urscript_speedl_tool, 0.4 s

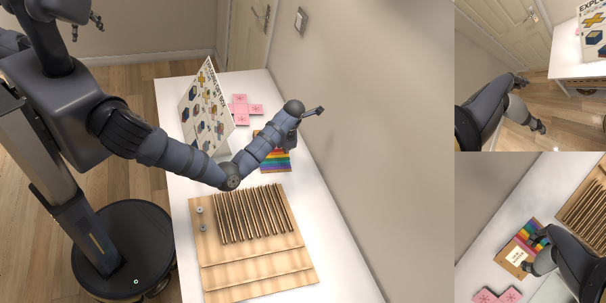R 279 883 794, -11 71 69, 23 70 -68, 39, tips 15 20 124, 23 74 126, 6 74 125, -10 40 66, -22 39 60. L -501 660 1096, 0 100 0, -66 0 -75, 96, tips 15 12 123, 21 -106 124, 4 -106 125, -13 -107 122, -28 -104 102. Base. Camera 1002, 5 78 63, 100 -6 0

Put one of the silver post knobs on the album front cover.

speedl(in_tool([-0.018, 0.006, -0.035, 0.04, -0.19, -0.57]), a=5) # right
rq_move(149) # right
set_thumb([0.000, 0.000, 0.000]) # right
set_index([0.000, 0.000, 0.000]) # right
set_middle([0.000, 0.000, 0.000]) # right
set_ring([0.000, 0.000, 0.000]) # right
set_little([0.000, 0.000, 0.000]) # right
speedl(in_tool([0.000, 0.000, 0.000, 0.00, 0.00, 0.00]), a=5) # left
rq_move(0) # left
set_thumb([0.000, 0.000, 0.000]) # left
set_index([0.000, 0.000, 0.000]) # left
set_middle([0.000, 0.000, 0.000]) # left
set_ring([0.000, 0.000, 0.000]) # left
set_little([0.000, 0.000, 0.000]) # left
set_base([0.000, 0.000, 0.000])
